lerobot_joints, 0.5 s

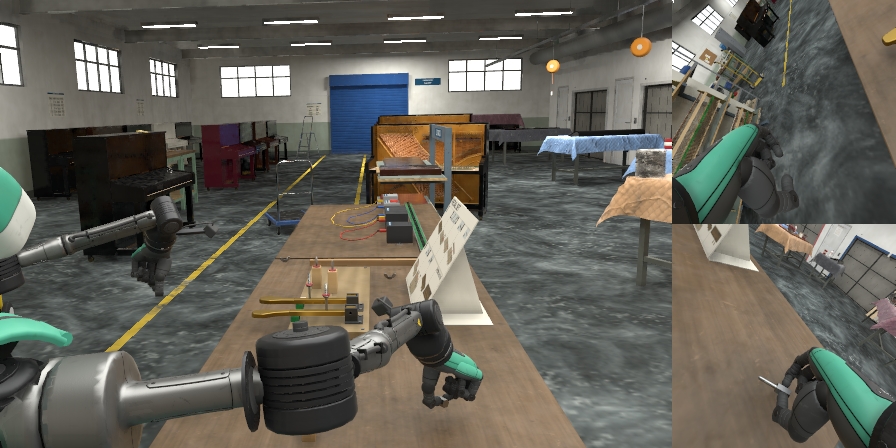R joints 112 56 -110 69 82 -46 45, 693 -404 881, 6 15 -99, 93 -37 0, 2, tips 18 34 107, 18 57 109, 7 45 63, -10 43 56, -22 42 51. L joints 104 28 -78 62 47 -110 79, 658 275 984, -16 9 -98, -51 -86 0, 16, tips 17 -25 106, 17 -68 107, 6 -44 74, -10 -40 66, -22 -39 60. Torso joints 181. Base. Camera -198 -789 1376, 82 55 -18, 55 -83 -2
{"right_j1.pos": 112.2, "right_j2.pos": 55.9, "right_j3.pos": -110.4, "right_j4.pos": 69.4, "right_j5.pos": 82.1, "right_j6.pos": -46.3, "right_j7.pos": 44.6, "right_grip.pos": 2, "right_thumb_x.pos": 18.0, "right_thumb_y.pos": 34.0, "right_thumb_z.pos": 106.5, "right_index_x.pos": 18.5, "right_index_y.pos": 56.6, "right_index_z.pos": 108.5, "right_middle_x.pos": 6.7, "right_middle_y.pos": 45.1, "right_middle_z.pos": 62.8, "right_ring_x.pos": -10.1, "right_ring_y.pos": 42.9, "right_ring_z.pos": 56.4, "right_little_x.pos": -21.5, "right_little_y.pos": 42.3, "right_little_z.pos": 51.2, "left_j1.pos": 104.0, "left_j2.pos": 27.5, "left_j3.pos": -77.9, "left_j4.pos": 62.0, "left_j5.pos": 46.6, "left_j6.pos": -110.3, "left_j7.pos": 78.6, "left_grip.pos": 17, "left_thumb_x.pos": 17.1, "left_thumb_y.pos": -25.2, "left_thumb_z.pos": 106.2, "left_index_x.pos": 17.1, "left_index_y.pos": -68.3, "left_index_z.pos": 107.4, "left_middle_x.pos": 6.3, "left_middle_y.pos": -43.9, "left_middle_z.pos": 74.5, "left_ring_x.pos": -10.1, "left_ring_y.pos": -40.5, "left_ring_z.pos": 65.6, "left_little_x.pos": -21.5, "left_little_y.pos": -38.7, "left_little_z.pos": 59.5, "t1.pos": 181.4, "forward.pos": 0.0, "left.pos": 0.0, "turn_left.pos": 0.0}

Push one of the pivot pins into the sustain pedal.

{"right_j1.pos": 112.1, "right_j2.pos": 56.0, "right_j3.pos": -110.3, "right_j4.pos": 69.3, "right_j5.pos": 82.2, "right_j6.pos": -46.3, "right_j7.pos": 44.4, "right_grip.pos": 0, "right_thumb_x.pos": 18.3, "right_thumb_y.pos": 44.8, "right_thumb_z.pos": 100.6, "right_index_x.pos": 20.6, "right_index_y.pos": 45.7, "right_index_z.pos": 101.6, "right_middle_x.pos": 6.6, "right_middle_y.pos": 45.1, "right_middle_z.pos": 63.6, "right_ring_x.pos": -10.3, "right_ring_y.pos": 43.2, "right_ring_z.pos": 56.9, "right_little_x.pos": -21.1, "right_little_y.pos": 42.3, "right_little_z.pos": 51.2, "left_j1.pos": 104.1, "left_j2.pos": 27.4, "left_j3.pos": -77.9, "left_j4.pos": 62.1, "left_j5.pos": 46.5, "left_j6.pos": -110.5, "left_j7.pos": 78.7, "left_grip.pos": 17, "left_thumb_x.pos": 17.0, "left_thumb_y.pos": -25.2, "left_thumb_z.pos": 106.8, "left_index_x.pos": 17.2, "left_index_y.pos": -68.6, "left_index_z.pos": 107.3, "left_middle_x.pos": 6.3, "left_middle_y.pos": -44.0, "left_middle_z.pos": 74.5, "left_ring_x.pos": -10.1, "left_ring_y.pos": -40.6, "left_ring_z.pos": 65.6, "left_little_x.pos": -21.3, "left_little_y.pos": -38.6, "left_little_z.pos": 59.5, "t1.pos": 181.5, "forward.pos": 4.9, "left.pos": 39.5, "turn_left.pos": -2.7}
